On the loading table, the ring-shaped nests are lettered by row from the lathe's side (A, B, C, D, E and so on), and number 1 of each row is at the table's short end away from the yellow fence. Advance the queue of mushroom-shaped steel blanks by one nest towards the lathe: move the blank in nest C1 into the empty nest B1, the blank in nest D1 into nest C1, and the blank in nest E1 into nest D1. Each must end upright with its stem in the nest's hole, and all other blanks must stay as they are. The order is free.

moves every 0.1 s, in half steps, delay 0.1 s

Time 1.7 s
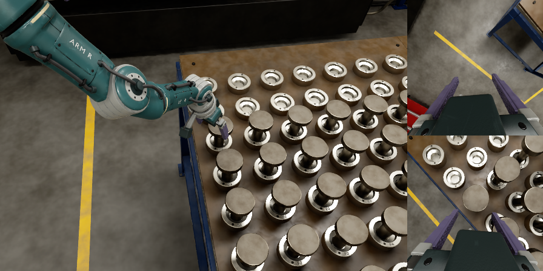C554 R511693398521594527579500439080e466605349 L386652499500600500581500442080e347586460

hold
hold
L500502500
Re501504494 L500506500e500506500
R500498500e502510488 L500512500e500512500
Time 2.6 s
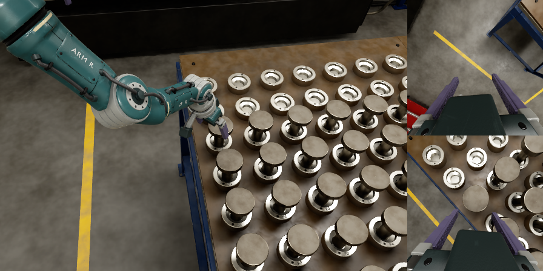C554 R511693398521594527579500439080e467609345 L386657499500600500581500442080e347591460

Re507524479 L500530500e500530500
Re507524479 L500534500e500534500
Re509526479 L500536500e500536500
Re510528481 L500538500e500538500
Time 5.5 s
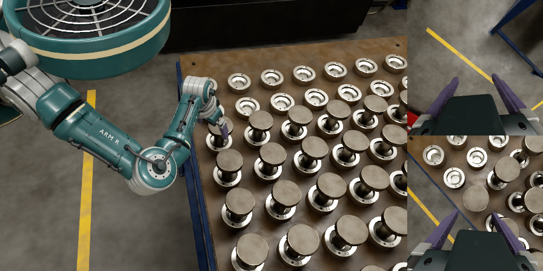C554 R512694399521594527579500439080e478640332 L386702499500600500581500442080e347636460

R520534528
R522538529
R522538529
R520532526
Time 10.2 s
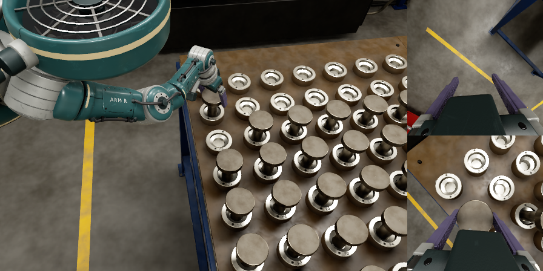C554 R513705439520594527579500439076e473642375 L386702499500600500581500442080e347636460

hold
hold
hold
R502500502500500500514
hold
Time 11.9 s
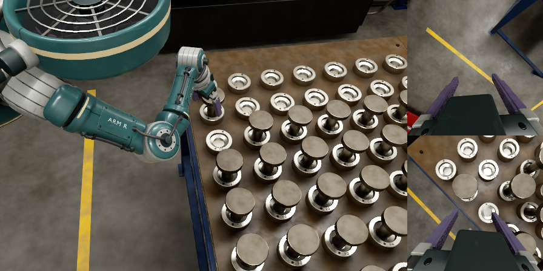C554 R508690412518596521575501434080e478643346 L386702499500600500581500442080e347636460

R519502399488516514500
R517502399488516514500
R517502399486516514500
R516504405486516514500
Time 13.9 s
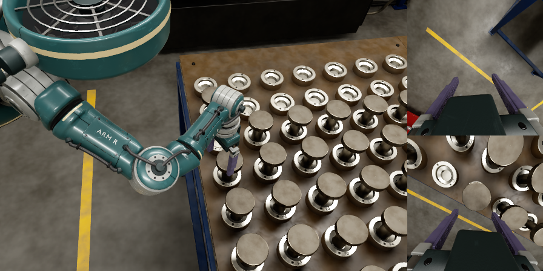C554 R516695371500600500556500417080e480635330 L386702499500600500581500442080e347636460

R524540517
R524538515
R522534513
R515524510
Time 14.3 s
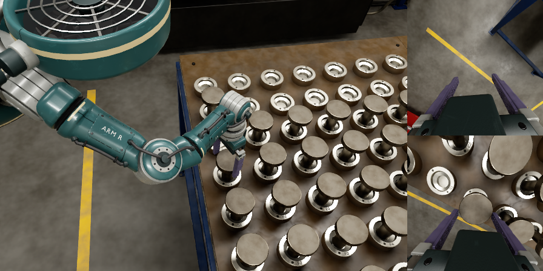C554 R521703374499600500556500417080e480639338 L386702499500600500581500442080e347636460

R509514507
hold
hold
hold
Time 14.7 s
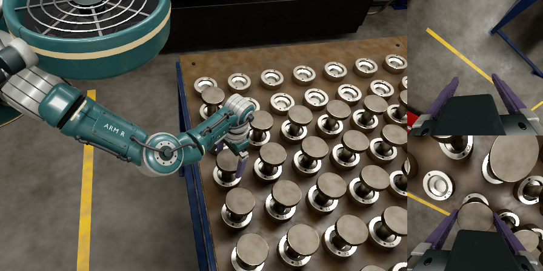C554 R522705376500600500556500417080e480639340 L386702499500600500581500442080e347636460

R500500500500500500482
hold
hold
hold
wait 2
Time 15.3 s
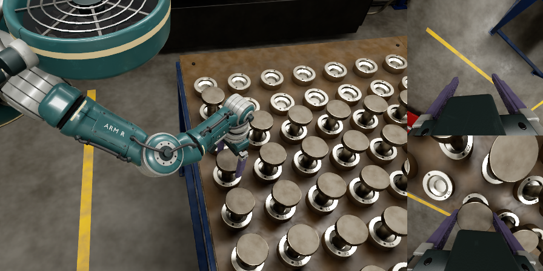C554 R522705376500600500556500417076e480639340 L386702499500600500581500442080e347636460

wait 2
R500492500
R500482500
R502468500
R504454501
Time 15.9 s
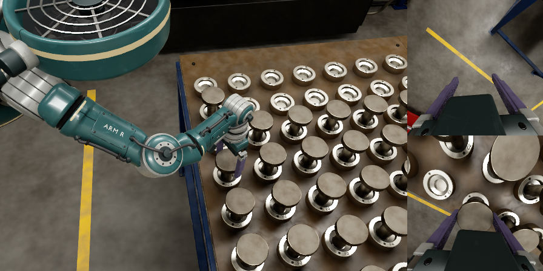C554 R522705376500600500556500417076e480639339 L386702499500600500581500442080e347636460

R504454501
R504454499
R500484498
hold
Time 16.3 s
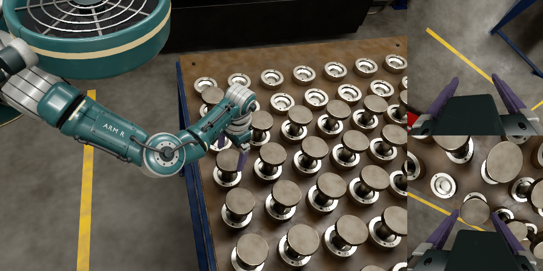C554 R523695376500600500556500417078e482636338 L386702499500600500581500442080e347636460

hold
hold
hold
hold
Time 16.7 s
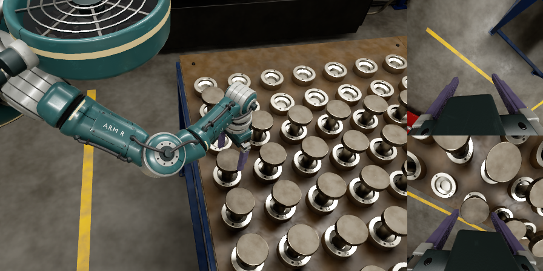C554 R522696376500600500556500417077e482636338 L386702499500600500581500442080e347636460

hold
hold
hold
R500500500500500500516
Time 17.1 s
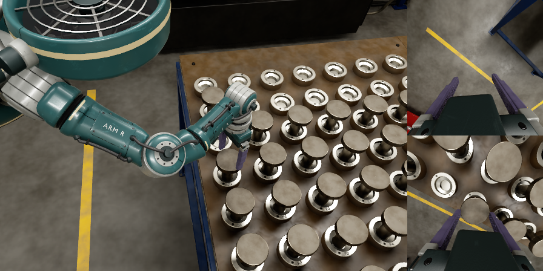C554 R522696376500600500556500417062e482636338 L386702499500600500581500442080e347636460

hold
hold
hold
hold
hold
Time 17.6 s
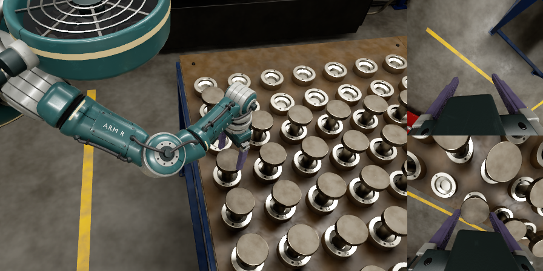C554 R522696376500600500556500417079e482636338 L386702499500600500581500442080e347636460

hold
R500504500
R498512500
R498522500
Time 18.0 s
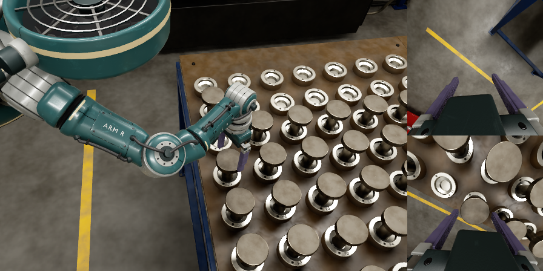C554 R522696376500600500556500417080e482636338 L386702499500600500581500442080e347636460

R500530500
R500532500
R500528500
R500520500
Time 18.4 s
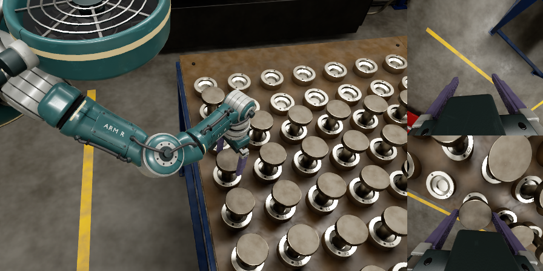C554 R522703376500600500556500417080e481639339 L386702499500600500581500442080e347636460

R500512500
R500508500
hold
hold
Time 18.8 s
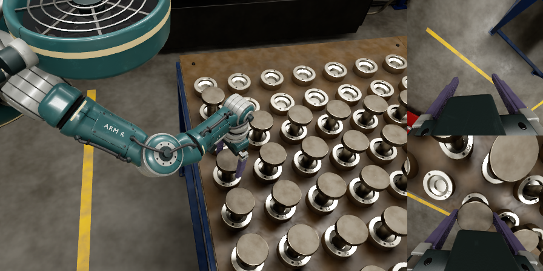C554 R522705376500600500556500417080e480639340 L386702499500600500581500442080e347636460

R500498500500500500483
hold
hold
hold
hold
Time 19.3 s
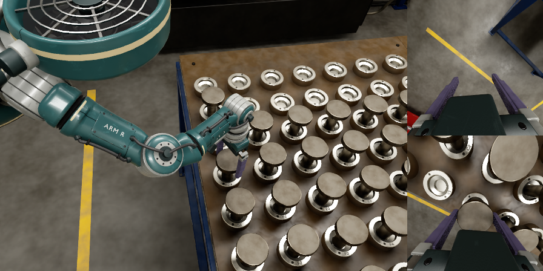C554 R522705376500600500556500417076e480639340 L386702499500600500581500442080e347636460

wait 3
R500494500
R500484500
R500470500
R504454501
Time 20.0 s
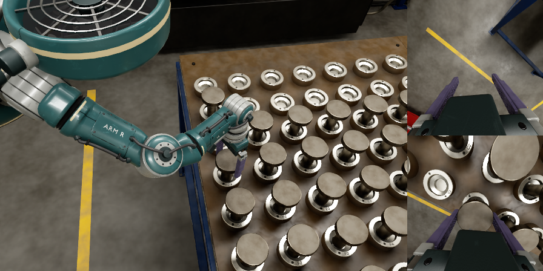C554 R522705375500600500556500417076e480639339 L386702499500600500581500442080e347636460

R504454501
R504460501
R504466501
hold
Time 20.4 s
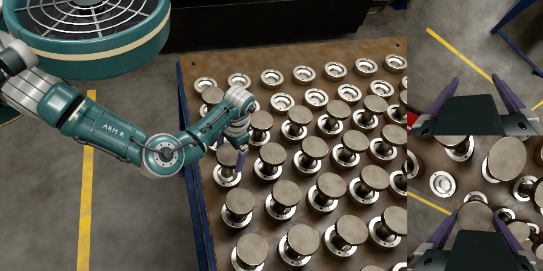C554 R522697376499600500556500417076e482636338 L386702499500600500581500442080e347636460

hold
hold
hold
hold
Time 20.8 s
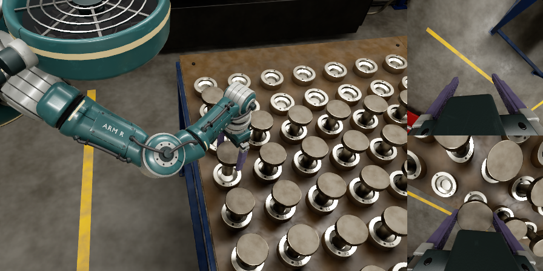C554 R522696376500600500556500417076e482636338 L386702499500600500581500442080e347636460

R504492501
R506492501
hold
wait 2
R503486504
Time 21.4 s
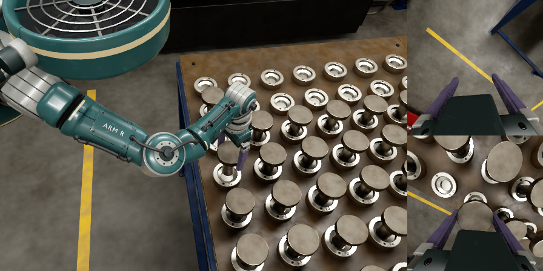C554 R522696376500600500556500417076e482636338 L386702499500600500581500442080e347636460

R500480514
R496478535
R494480559
R488484580
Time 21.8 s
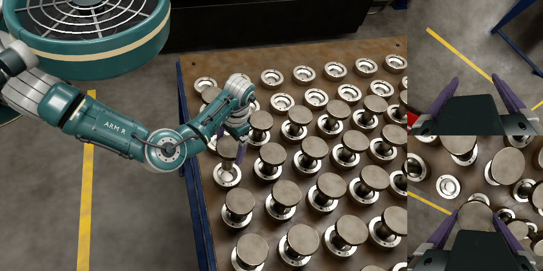C554 R521693383500600499556500417076e483637343 L386702499500600500581500442080e347636460

R486490595
R486496595
R489500582
R493504557
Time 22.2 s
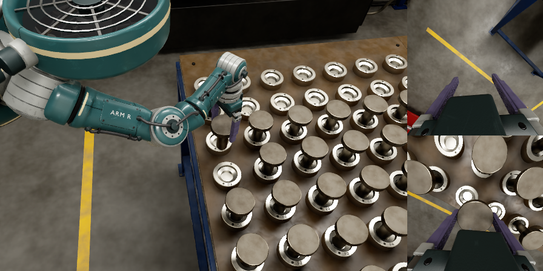C554 R517694402499600499556500417076e482637360 L386702499500600500581500442080e347636460

R498510533
R502516514
R503518506
R502520502
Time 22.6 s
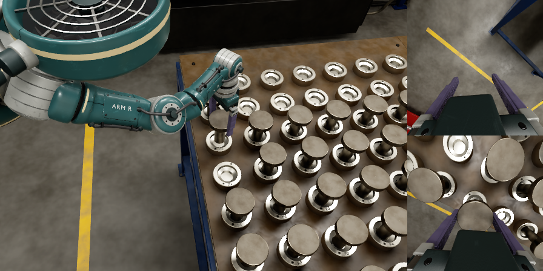C554 R517699406499600500556500417076e481638364 L386702499500600500581500442080e347636460

R504522499
R502520502
R502514502
R504506501
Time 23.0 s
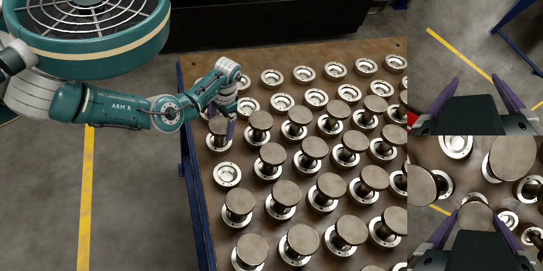C554 R517705406500600500556500417076e480639366 L386702499500600500581500442080e347636460

hold
hold
hold
R502492500500500500500
hold
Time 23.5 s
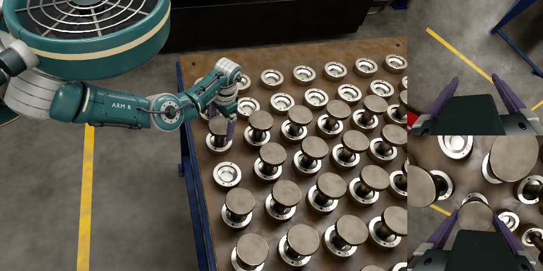C554 R517705406499600500556500417076e479639366 L386702499500600500581500442080e347636460

hold
R502492502
R502500502500500500514
hold
hold
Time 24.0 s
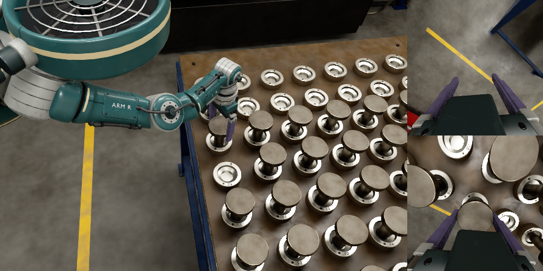C554 R517705406499600499556500417076e479639366 L386702499500600500581500442080e347636460

R496492497
R489482489502500498500
R475466481
R467450476
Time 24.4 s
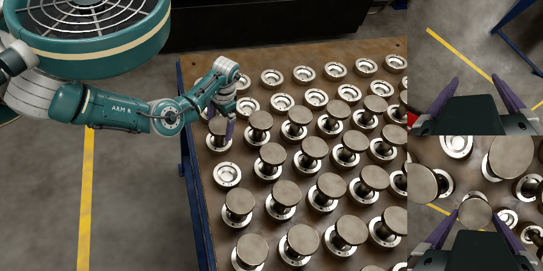C554 R515702405500600500556500417080e480640363 L386702499500600500581500442080e347636460

R472446473
R484452468
R496468454
R506486437
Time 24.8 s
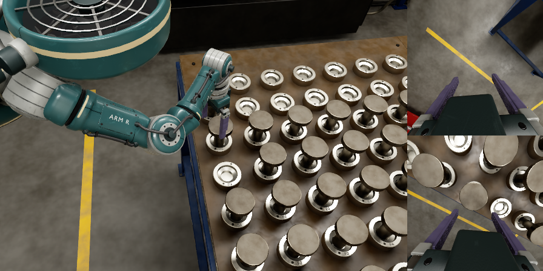C554 R511691399501600501556500417080e481641353 L386702499500600500581500442080e347636460

R512496422
R515500413
R514500409
R514500409
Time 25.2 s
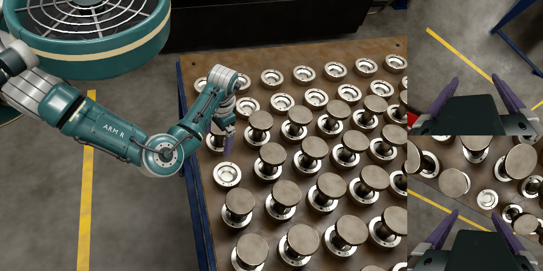C554 R514690379500600501556500417080e480637335 L386702499500600500581500442080e347636460

R516500407
R516500409
R515500411
R515500411
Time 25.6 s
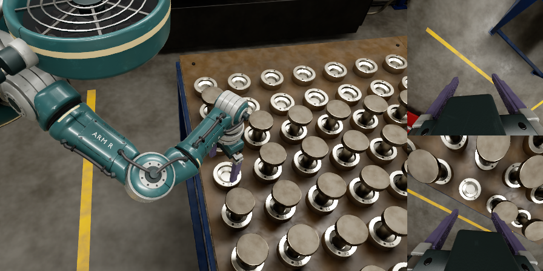C554 R517690360500600501556501417080e477631321 L386702499500600500581500442080e347636460

R515504413
R512510420
R508512438
R506512457
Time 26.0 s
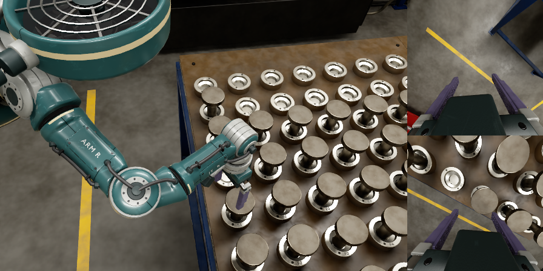C554 R520691344500600501556501417080e473631315 L386702499500600500581500442080e347636460

R505508475
R503504490
hold
R500500500
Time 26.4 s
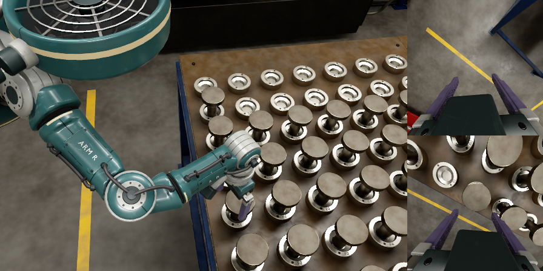C554 R521693340500600500556500417080e472631314 L386702499500600500581500442080e347636460

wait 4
R498502500
hold
R498500500
hold
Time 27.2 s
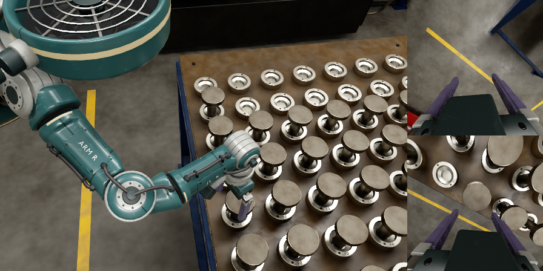C554 R520693340500600500556500417080e471631313 L386702499500600500581500442080e347636460

hold
R508512503
R515526508
R522534513
R524538517
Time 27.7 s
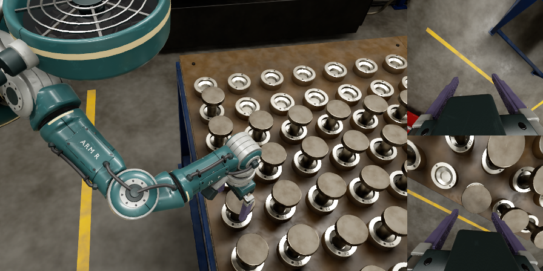C554 R522697341500600500556500417080e474632316 L386702499500600500581500442080e347636460

R524538517
R520534514
R515524508
R509512505
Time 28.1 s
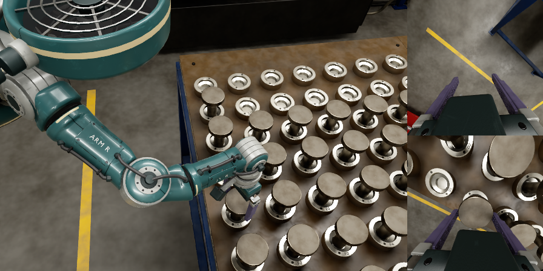C554 R527704344500600500556500417080e477634323 L386702499500600500581500442080e347636460

hold
R500502502
hold
R500500500500500500482
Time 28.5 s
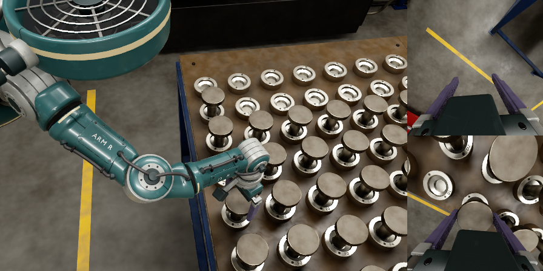C554 R528705345500600500556500417080e477634324 L386702499500600500581500442080e347636460

hold
hold
hold
hold
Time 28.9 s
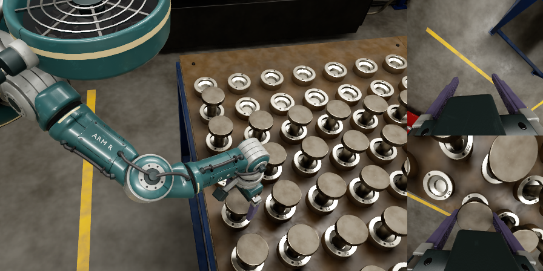C554 R528705345500600500556500417077e477634324 L386702499500600500581500442080e347636460

hold
R500492500
R500484500
R502468500
R506454499
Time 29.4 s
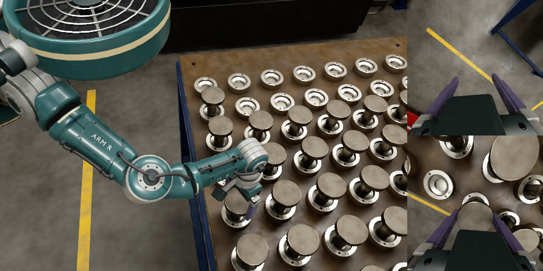C554 R527704345500600500556500417076e477633323 L386702499500600500581500442080e347636460

R506452499
R504460501
R504466499
hold
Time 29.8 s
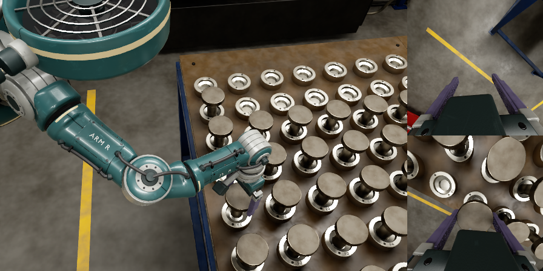C554 R527697345500600500556500417076e478631321 L386702499500600500581500442080e347636460

hold
hold
hold
hold
R506490501
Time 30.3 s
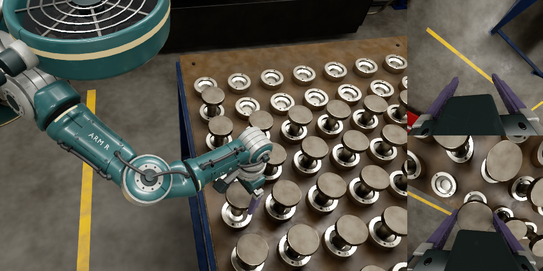C554 R527696344500600500556500417076e478630321 L386702499500600500581500442080e347636460

R508490499
hold
hold
hold
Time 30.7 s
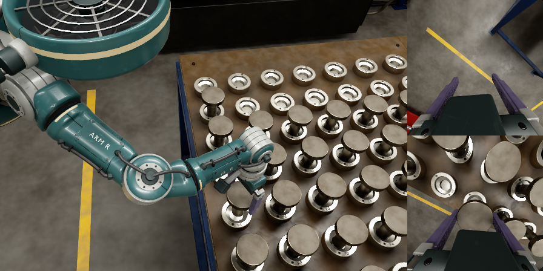C554 R528696344500600500556500417076e478630321 L386702499500600500581500442080e347636460

R503488506
R502482514
R498478533
R493480555
R490484580
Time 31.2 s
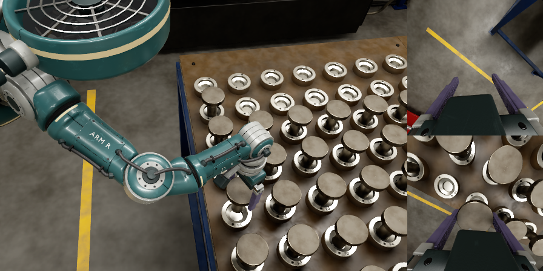C554 R527694348500600500556500417076e479630322 L386702499500600500581500442080e347636460

R486490595
R486494595
R489500584
R494504563
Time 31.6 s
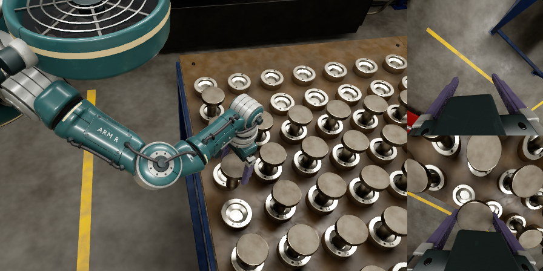C554 R523694369500600499556500417076e482635334 L386702499500600500581500442080e347636460

R496510535
R500514516
R503518504
R504520501
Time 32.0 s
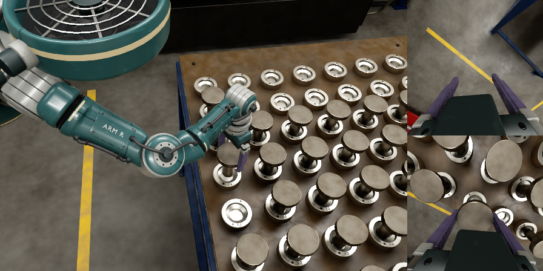C554 R522698376500600500556500417076e481638339 L386702499500600500581500442080e347636460

R502522500
R502520500
R504516499
R504508501
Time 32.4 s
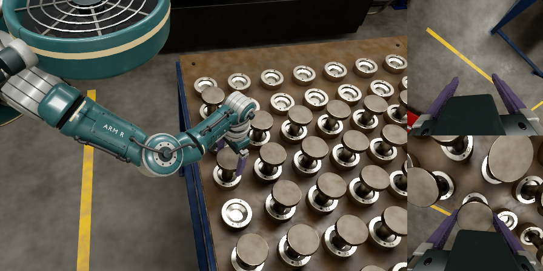C554 R522705375500600500556500417076e480640340 L386702499500600500581500442080e347636460

R504498501
hold
hold
R502492500500500500500
hold
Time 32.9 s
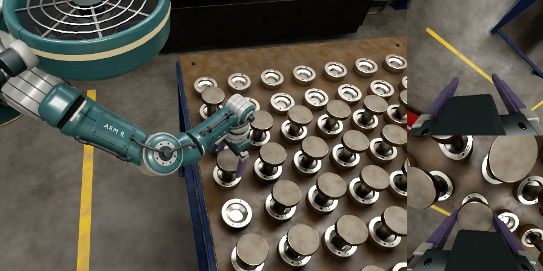C554 R523705376500600500556500417076e480640340 L386702499500600500581500442080e347636460

hold
hold
R502500500500500500514
hold
R500496500
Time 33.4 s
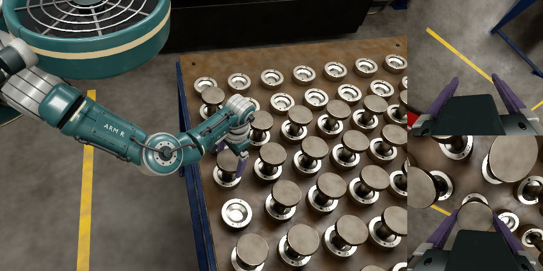C554 R523705375499600500556500417076e480640340 L386702499500600500581500442080e347636460

R493488495
R482472488
R471458480
R467444476
